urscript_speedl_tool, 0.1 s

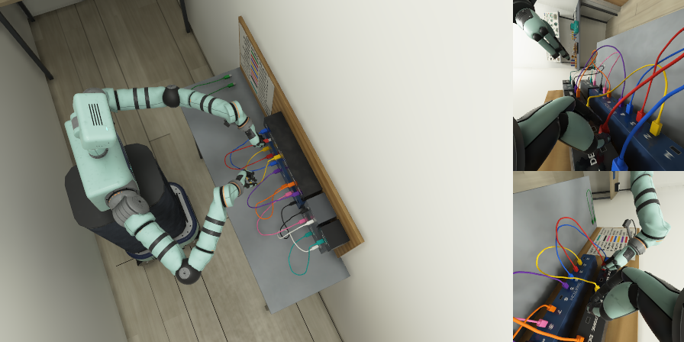R 22 1447 495, 70 71 3, -4 0 100, 0, tips 13 32 105, 14 47 105, 5 36 63. L 58 1487 690, 59 78 23, -31 -4 95, 2, tips 12 -30 104, 14 -51 106, 6 -38 52. Base. Camera 2576, 2 94 35, 100 -2 0

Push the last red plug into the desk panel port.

speedl(in_tool([0.002, -0.001, -0.008, 0.00, 0.00, 0.00]), a=5) # right
rq_move(255) # right
set_thumb([0.000, 0.000, 0.000]) # right
set_index([0.000, 0.000, 0.000]) # right
set_middle([0.000, 0.000, 0.000]) # right
speedl(in_tool([0.007, 0.000, -0.009, 0.00, 0.00, 0.00]), a=5) # left
rq_move(255) # left
set_thumb([-0.005, 0.073, 0.042]) # left
set_index([-0.017, -0.066, 0.040]) # left
set_middle([0.000, 0.000, 0.000]) # left
set_base([0.000, 0.000, 0.00])
